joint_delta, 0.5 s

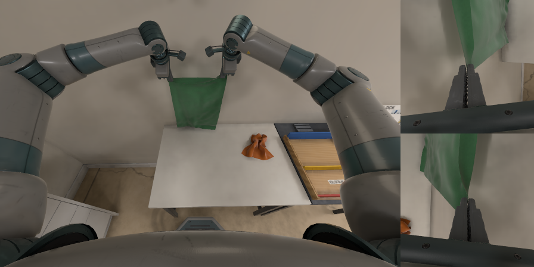R joints 85 26 -72 95 -125 90 -28, 778 -114 461, 57 1 -82, 82 1 57, 2. L joints 92 32 -85 97 61 -82 -23, 773 152 448, 56 1 -83, -83 -2 -56, 3. Torso joints 923. Base. Head 0 52. Camera 134 0 812, 61 0 -79, 0 -100 0

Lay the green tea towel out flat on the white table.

R454535487631499538587498 L458534489619489468581502 E500500
